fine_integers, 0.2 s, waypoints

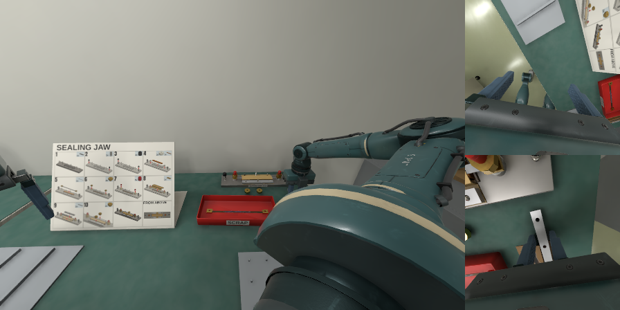R 198 -635 849, -1 -1 -100, -74 -67 1, 28. L 479 43 1088, 0 0 -100, 0 -100 0, 110. Base. Head -51 28. Camera 86 -71 1311, 55 -69 -47, -78 -63 0
19775,-63519,84892,28635,-12685,-92,2790,47867,4342,108761,31414,5,-2,11000,0,0,0,-8952,4844

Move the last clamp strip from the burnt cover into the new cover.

19777,-63518,84916,28635,-12686,-91,890,47866,4342,108760,31414,4,-1,11000,14,23,2,-8944,4841
